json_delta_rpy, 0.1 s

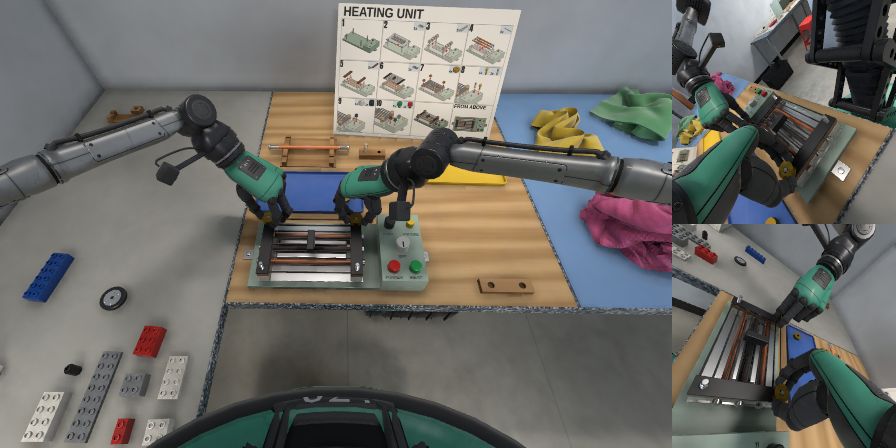R 458 -42 865, 0 -1 -100, 39 92 -1, 17, tips 16 31 124, 24 64 125, 6 63 124, -10 41 58, -21 40 53. L 460 136 865, 0 0 -100, 39 92 0, 18, tips 16 -30 124, 24 -62 125, 6 -64 125, -9 -41 57, -21 -41 52. Base. Head 0 52. Camera 98 0 1362, 57 0 -82, 0 -100 0

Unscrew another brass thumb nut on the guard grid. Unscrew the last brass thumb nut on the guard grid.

{"right": {"rotation": {"roll": -0.4, "pitch": -0.2, "yaw": 8.2}, "grip": 0.03}, "left": {"rotation": {"roll": -0.2, "pitch": 0.1, "yaw": 7.8}, "grip": 0.03, "thumb": {"thumb_x": 0.0, "thumb_y": -4.9, "thumb_z": -3.0}, "index": {"index_x": -0.7, "index_y": 2.9, "index_z": -1.3}, "middle": {"middle_x": 0.5, "middle_y": 2.9, "middle_z": -2.1}}}
